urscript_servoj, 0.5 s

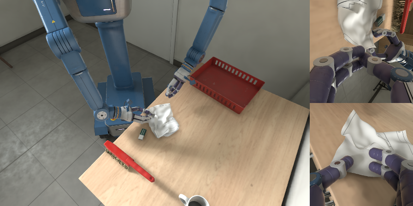R joints 74 -19 52 92 -58 -83, 489 168 35, -6 91 -40, 95 18 27, 22, tips 0 -20 145, 12 19 147, -12 19 146. L joints 112 61 111 71 -29 -6, 421 287 102, 44 -62 -64, 37 -53 76, 0, tips 0 5 144, 12 -3 146, -12 -3 146. Torso joints 689. Camera 997 153 799, -60 6 -80, 13 99 -2
servoj([1.2960, -0.3372, 0.9137, 1.6107, -1.0053, -1.4573]) # right
rq_move(210) # right
set_thumb([0.000, -0.020, 0.145]) # right
set_index([0.012, 0.019, 0.147]) # right
set_middle([-0.012, 0.019, 0.146]) # right
servoj([1.9488, 1.0697, 1.9350, 1.2473, -0.5124, -0.0994]) # left
rq_move(255) # left
set_thumb([0.000, 0.005, 0.144]) # left
set_index([0.012, -0.003, 0.146]) # left
set_middle([-0.012, -0.003, 0.146]) # left
set_torso([0.689])

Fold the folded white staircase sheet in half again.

servoj([1.2005, -0.3462, 0.7573, 1.5468, -0.9771, -1.4059]) # right
rq_move(211) # right
set_index([0.012, 0.018, 0.147]) # right
servoj([1.9476, 1.0688, 1.9346, 1.2485, -0.5138, -0.1004]) # left
set_thumb([0.000, 0.004, 0.144]) # left
set_middle([-0.012, -0.002, 0.145]) # left
